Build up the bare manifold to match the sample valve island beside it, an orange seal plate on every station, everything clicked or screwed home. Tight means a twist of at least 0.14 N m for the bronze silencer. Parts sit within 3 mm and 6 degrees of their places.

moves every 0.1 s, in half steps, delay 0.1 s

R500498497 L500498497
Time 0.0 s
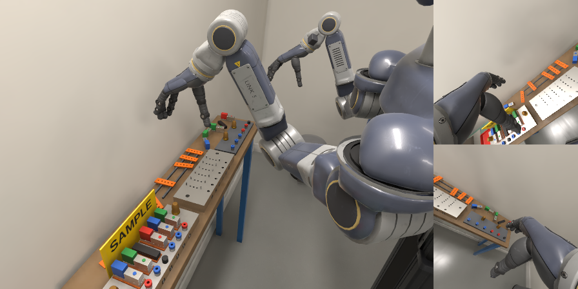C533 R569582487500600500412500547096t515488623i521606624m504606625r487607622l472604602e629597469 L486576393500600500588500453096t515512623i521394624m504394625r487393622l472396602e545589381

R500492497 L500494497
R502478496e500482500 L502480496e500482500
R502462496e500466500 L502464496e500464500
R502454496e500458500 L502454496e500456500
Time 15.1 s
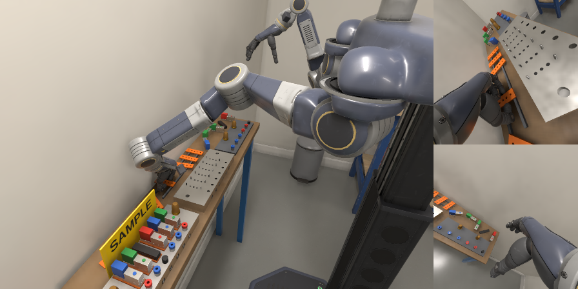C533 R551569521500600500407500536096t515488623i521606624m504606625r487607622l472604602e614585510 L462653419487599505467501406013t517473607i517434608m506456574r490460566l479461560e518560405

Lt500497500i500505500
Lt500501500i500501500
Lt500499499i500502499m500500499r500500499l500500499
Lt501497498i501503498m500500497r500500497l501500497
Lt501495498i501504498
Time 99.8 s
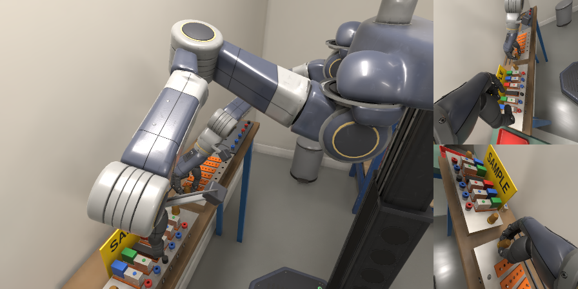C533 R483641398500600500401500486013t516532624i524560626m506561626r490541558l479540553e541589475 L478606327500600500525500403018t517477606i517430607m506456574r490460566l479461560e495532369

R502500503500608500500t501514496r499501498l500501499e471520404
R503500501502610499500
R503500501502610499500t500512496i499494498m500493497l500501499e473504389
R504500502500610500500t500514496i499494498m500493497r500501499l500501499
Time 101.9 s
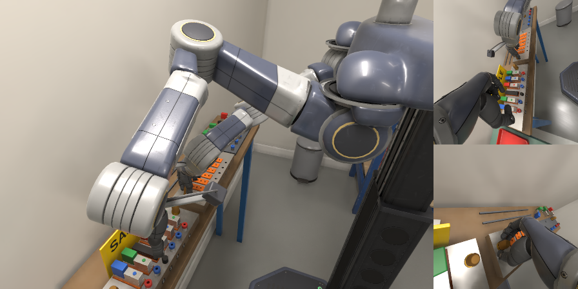C533 R483640398500600501446500584029t514524625i524568625m506569626r490543559l478540554e535592447 L478606327500600500525500403018t517477606i517430607m506456574r490460566l479461560e495532369

R502498499500392500500r500497504l501498503
R503498501500390500500t501500500r500498503l501498503e526492610
R503498501499390498500r500500502
R503498501499392498500r500500502e529478592
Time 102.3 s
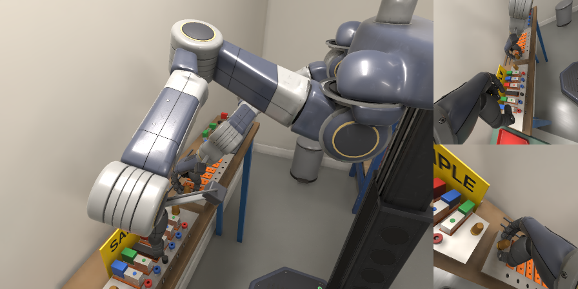C533 R483640398500600501401500516030t515524625i524569625m506569626r490540564l479538557e539590470 L478606327500600500525500403018t517477606i517430607m506456574r490460566l479461560e495532369

R503498501498396501500l500501501e521462578
R501496502498406501500e509452557
R499496503497420499500l500501501
R498496501497428499500
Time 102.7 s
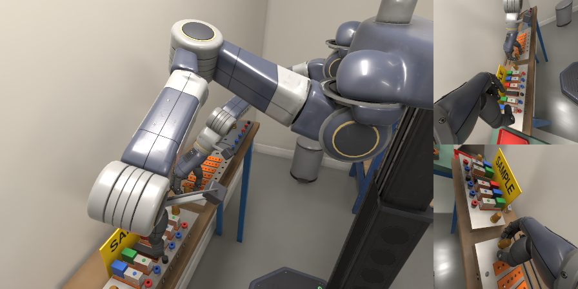C533 R484641398500600502417501444030t515524625i524569625m506569626r490540566l479539559e542582483 L478606327500600500525500403018t517477606i517430607m506456574r490460566l479461560e495532369

R497496499497432499500l500500501
R498496501498434501500
R498496501500432500500
R500498500500426500500e480506465
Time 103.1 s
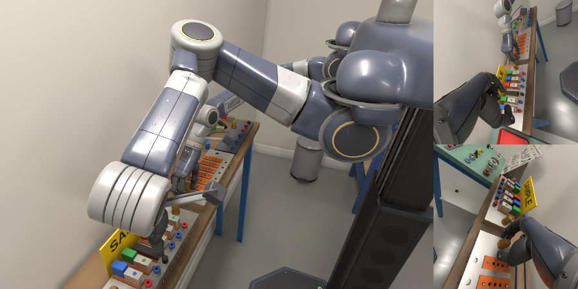C533 R483640398500600501456501410030t515524625i524569625m506569626r490540566l478539559e541581481 L478606327500600500525500403018t517477606i517430607m506456574r490460566l479461560e495532369

R502498499500418500500
R502496499500418500500
R503498498497446499500
hold
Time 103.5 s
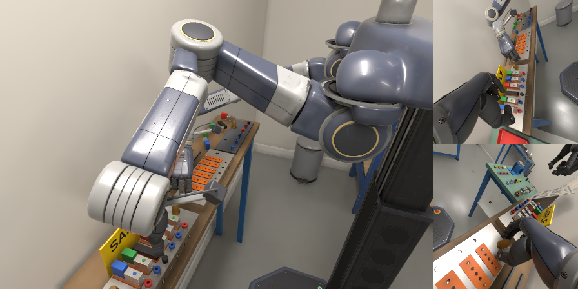C533 R483640398500600500512501401030t515524625i524569625m506569626r490540566l478539560e536581471 L478606327500600500525500403018t517477606i517430607m506456574r490460566l479461560e495532369

hold
R504498502501500502500
Rt500505500i500496500m500495500
Ri500495500m500494500
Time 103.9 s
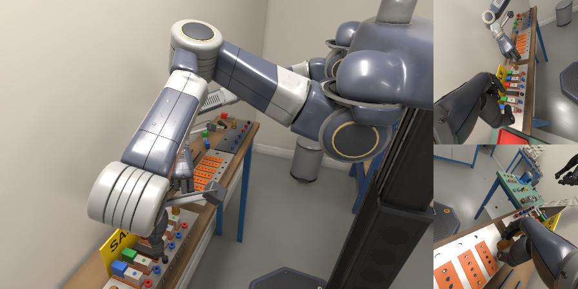C533 R483640398499600500516500401030t515524625i524569625m506569626r490540566l478539560e535581471 L478606327500600500525500403018t517477606i517430607m506456574r490460566l479461560e495532369

R503500501t500505500i500495500m500494500
R504502502t500505500i500495500m500494500
Rt500504500i500495500m500494500
R504502502t500504500i500494500m500494500
